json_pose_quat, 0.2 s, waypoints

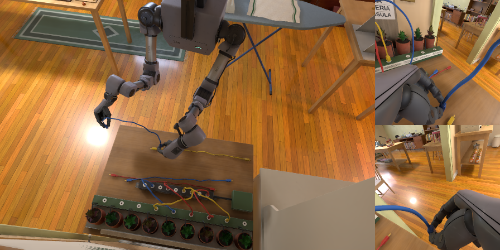R 569 -289 152, 56 39 -73, 35 -91 -21, 0, tips 15 36 124, 21 56 125, 5 45 63, -12 43 56, -28 40 50. L 589 24 146, -33 -61 -72, -94 26 21, 0, tips 10 -40 123, 21 -57 125, 5 -45 63, -12 -42 56, -28 -39 51. Base. Camera 978 244 1158, -47 -12 -87, -30 95 3
{"right": {"position": [0.569, -0.289, 0.152], "rotation": [0.162, -0.920, -0.134, -0.330], "gripper": 0.000, "thumb": [0.015, 0.036, 0.124], "index": [0.021, 0.056, 0.125], "middle": [0.005, 0.045, 0.063], "ring": [-0.012, 0.043, 0.056], "little": [-0.028, 0.040, 0.050]}, "left": {"position": [0.589, 0.024, 0.146], "rotation": [0.346, 0.594, -0.713, 0.139], "gripper": 0.000, "thumb": [0.010, -0.040, 0.123], "index": [0.021, -0.057, 0.125], "middle": [0.005, -0.045, 0.063], "ring": [-0.012, -0.042, 0.056], "little": [-0.028, -0.039, 0.051]}, "base": [0.000, 0.000, 0.000]}

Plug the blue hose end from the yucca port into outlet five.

{"right": {"position": [0.571, -0.286, 0.152], "rotation": [0.162, -0.920, -0.135, -0.330], "thumb": [0.021, 0.058, 0.115], "index": [0.019, 0.035, 0.115], "little": [-0.027, 0.039, 0.051]}, "left": {"position": [0.591, 0.027, 0.146], "rotation": [0.342, 0.596, -0.713, 0.138], "thumb": [0.018, -0.058, 0.116], "index": [0.020, -0.037, 0.116], "ring": [-0.011, -0.041, 0.057], "little": [-0.027, -0.039, 0.052]}, "base": [0.021, 0.022, 0.029]}
